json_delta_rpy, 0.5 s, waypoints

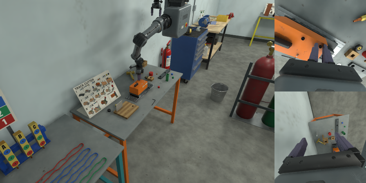R 340 -218 643, 0 0 -100, -100 0 0, 94. L 179 404 135, 0 0 -100, 31 -95 0, 17. Base. Camera -689 1750 1079, 46 -68 -57, -84 -55 -1

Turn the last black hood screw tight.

{"right": {"position": {"x": -0.2, "y": 0.0, "z": -0.3}}, "left": {"position": {"x": -0.1, "y": 0.2, "z": 0.2}, "rotation": {"roll": 0.2, "pitch": 0.4, "yaw": 57.4}}}
